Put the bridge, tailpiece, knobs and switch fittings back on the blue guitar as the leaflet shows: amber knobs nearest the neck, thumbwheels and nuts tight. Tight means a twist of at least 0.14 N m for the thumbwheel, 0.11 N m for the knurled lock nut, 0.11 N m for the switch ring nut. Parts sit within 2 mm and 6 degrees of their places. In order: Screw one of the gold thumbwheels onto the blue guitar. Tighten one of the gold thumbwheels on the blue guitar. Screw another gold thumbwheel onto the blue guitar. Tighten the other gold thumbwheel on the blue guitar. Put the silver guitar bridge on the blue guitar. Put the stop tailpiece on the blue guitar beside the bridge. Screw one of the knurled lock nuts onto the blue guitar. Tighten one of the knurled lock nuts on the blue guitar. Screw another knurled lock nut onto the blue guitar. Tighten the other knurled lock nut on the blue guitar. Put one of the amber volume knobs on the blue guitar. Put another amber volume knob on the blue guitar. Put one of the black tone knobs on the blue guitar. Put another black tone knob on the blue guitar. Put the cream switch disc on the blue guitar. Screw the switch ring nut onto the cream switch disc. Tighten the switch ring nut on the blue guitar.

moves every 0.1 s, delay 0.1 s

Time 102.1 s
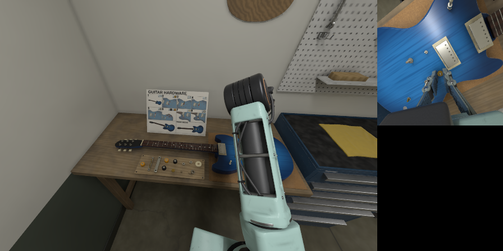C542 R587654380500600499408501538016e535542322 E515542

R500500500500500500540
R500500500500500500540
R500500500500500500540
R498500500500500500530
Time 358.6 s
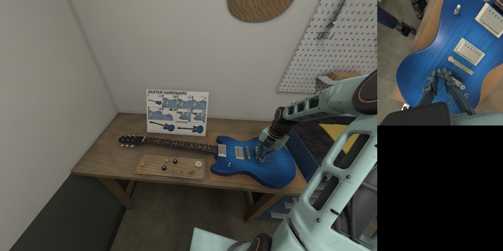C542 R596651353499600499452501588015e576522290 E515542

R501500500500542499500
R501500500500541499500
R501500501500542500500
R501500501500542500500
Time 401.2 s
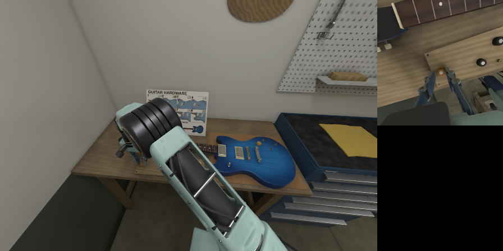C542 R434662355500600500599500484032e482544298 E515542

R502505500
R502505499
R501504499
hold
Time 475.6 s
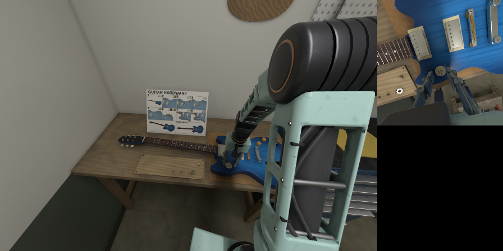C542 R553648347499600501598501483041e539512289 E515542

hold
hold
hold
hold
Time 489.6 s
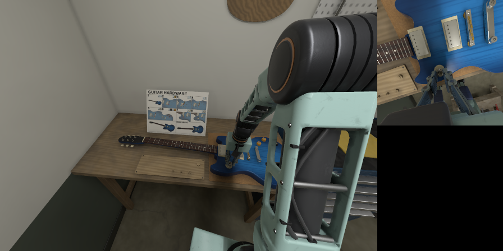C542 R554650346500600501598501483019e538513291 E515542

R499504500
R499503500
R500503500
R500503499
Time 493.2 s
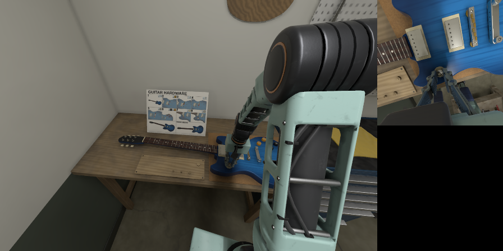C542 R554653347500600501598501483019e538515294 E515542

R500501500
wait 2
R501501500
hold
R500500500500500500504
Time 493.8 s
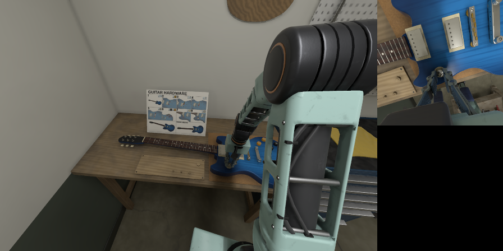C542 R554654347499600501599501483019e538515294 E515542

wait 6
R501500500
hold
hold
hold
R501500500500502500500
R501500500500508500500
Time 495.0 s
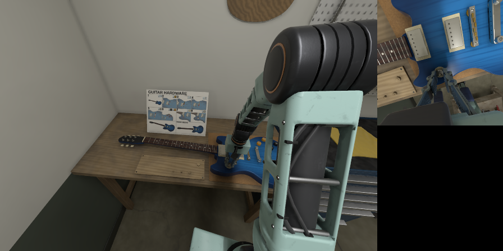C542 R554654347499600501598501482019e538515294 E515542

R501501500500516500500
R500501500500527500500
R500501500500536500500
R500501500500540500500
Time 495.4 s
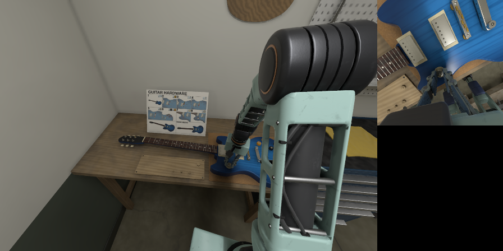C542 R554654347500600501585501447019e535515295 E515542

R500501500500541500500
R500501500500541500500
R500501500500541500500
R500501499500541500500
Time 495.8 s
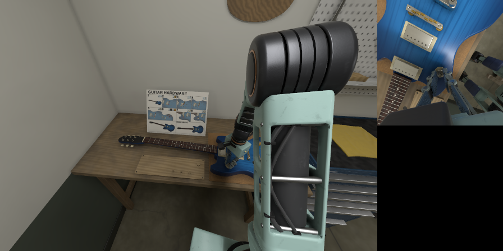C542 R554654347500600501539501408019e531516295 E515542

R500501499500540500500
R500501499500540500500
R500501500500541500500
R500500500500540500500
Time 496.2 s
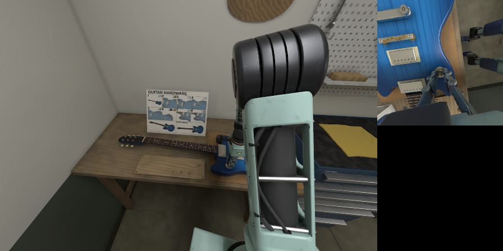C542 R554654347501600501479501402019e525518296 E515542

R500500500500540500500
R500500500500540500500e482507504
R500500500500539500500
R500500500499540500500
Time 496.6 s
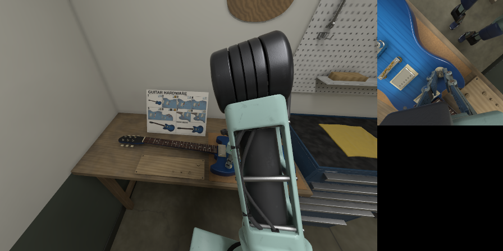C542 R554654347501600501427501431019e518520297 E515542

R500500500499540500500
R500500500500540500500
R500500500500539499500
R500500500500540499500
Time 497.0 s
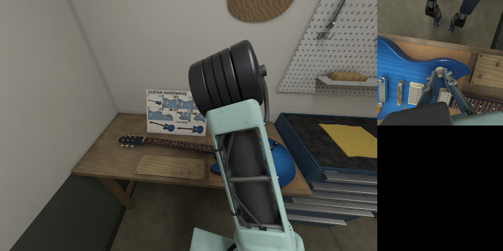C542 R554654347501600500401501485019e512523299 E515542

R500500500500538500500
R500500500500531500500
R500500500500521500500
R500500500500511500500
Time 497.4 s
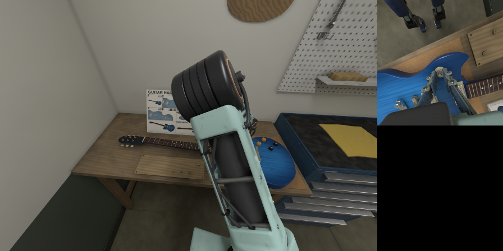C542 R554654347500600500405501531019e507526300 E515542

hold
hold
R500500500500500500500
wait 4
R500500500500500500515
R500500500500500500509
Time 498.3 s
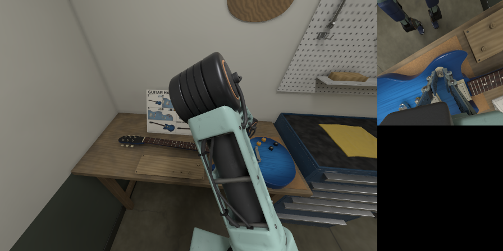C542 R554654347501600500406501534019e506527300 E515542

hold
hold
R500500500500499500500
R500500500500493500500
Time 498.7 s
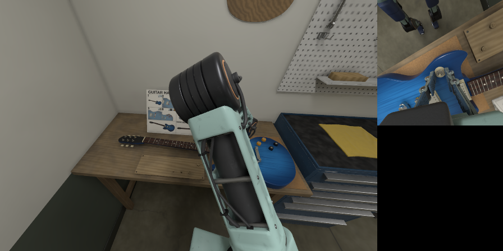C542 R554654347500600500406501534028e506527300 E515542

R500499500500484500500
R501499500500469500500
R501499500500455500500
R500500500500448500500
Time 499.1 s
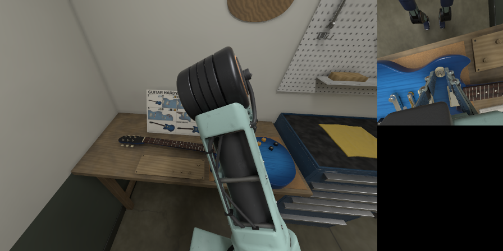C542 R554654347501600500400501490028e512523299 E515542

R499501500500446500500
R500501501500447500500
R501500501500447500500
R500499500500448500500
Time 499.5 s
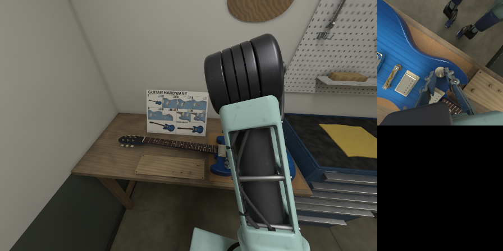C542 R554654348501600500439501421028e521520298 E515542

R500499500500447500500
R500500499500447500500e515495497
R501500500500447500500
R500500500500447500500
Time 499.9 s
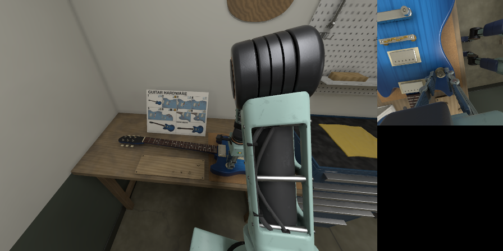C542 R554654347501600501515501401028e528517296 E515542

R499499500500447500500
R499499500500447500500
R500500500500447500500
R500500500500446500500
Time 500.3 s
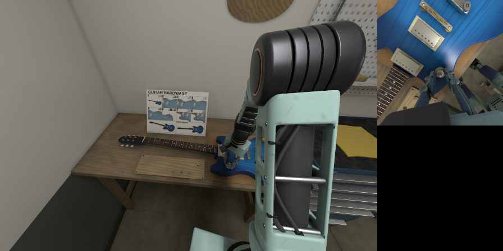C542 R554654347500600501582501442028e535515295 E515542

R500500500500447500500
R500500500500447500500
R500500500500446500500
R500500500500447500500
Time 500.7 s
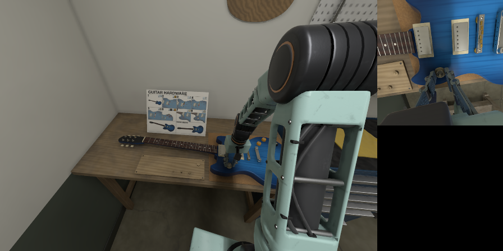C542 R554654347499600501598501520028e542515294 E515542

R500501500500448500500
R500500500500448500500
R500500500500447500500e510500498
R500500500500446500500
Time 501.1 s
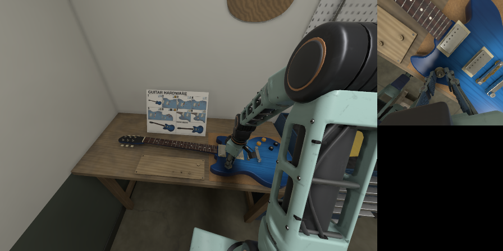C542 R554654347499600500555500584028e547515293 E515542

R499500500500446500500
R500500500500447500500
R500500500500447500500
R500500500500446500500
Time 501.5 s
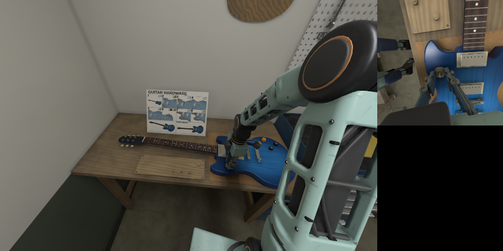C542 R554654347499600499478501597028e554515292 E515542

R500500500500447500500
R500501500500461500500
R500501500500475500500
R500501500500487500500
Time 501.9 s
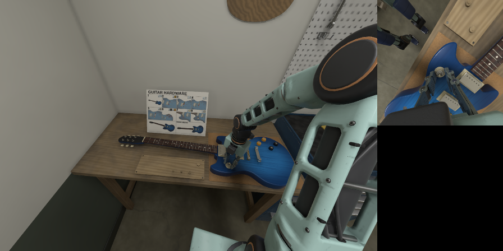C542 R554654347500600499426501567028e559516291 E515542

hold
hold
R500500500500500500487
hold
hold
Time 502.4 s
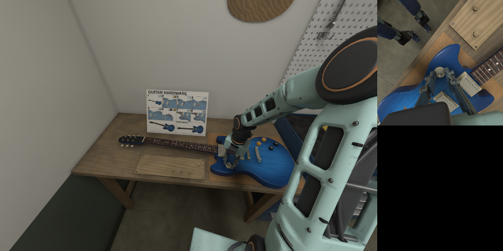C542 R554654347500600499423501564025e559516292 E515542

hold
hold
R500500500501501500494
hold
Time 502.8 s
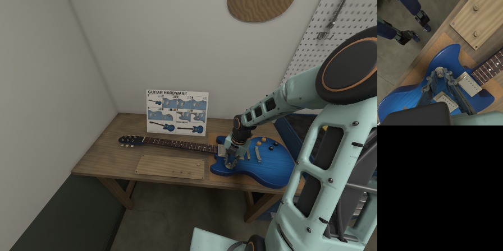C542 R554654347500600499423501564019e559516291 E515542

R500500500500500500500
hold
R500500500500501500500
R500500500500507500500
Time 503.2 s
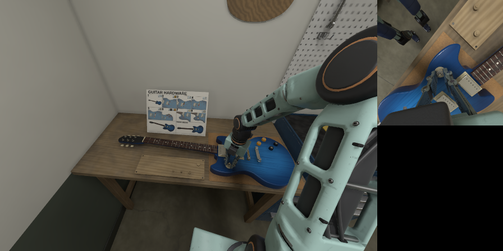C542 R554654347500600499424501565019e559516291 E515542

R500499500500515500500
R500499500500529500500
R500500500500542500500
R500500500500549500500
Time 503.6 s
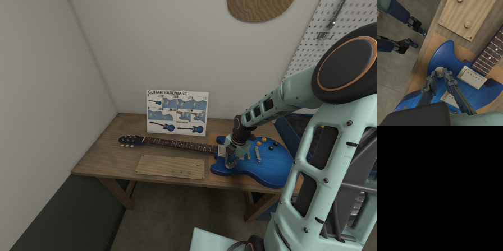C542 R554654347500600499457500590019e556515292 E515542

R500500500500549500500
R500500500500550500500
R500500500500550500500
R500500500500550500500
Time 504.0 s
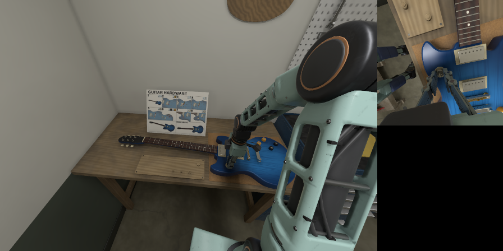C542 R554654347499600500531501595019e550515293 E515542

R500500500500549500500
R500500500500550500500
R500500501500550500500e483500503
R500500501500550500500
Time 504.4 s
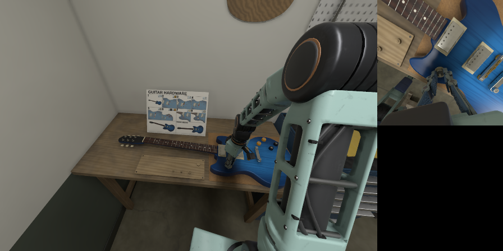C542 R554654347499600500587501549019e544515294 E515542

R500500501500550500500
R500500501500550500500
R500500501500549500500
R500500501500549500500
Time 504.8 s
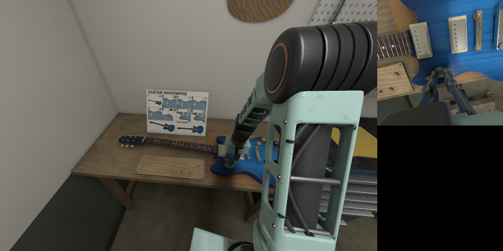C542 R554654347499600501597501475019e538515295 E515542

R500499501500549500500
R500500501500550500500
R501500501501550500500
R501500501501550499500
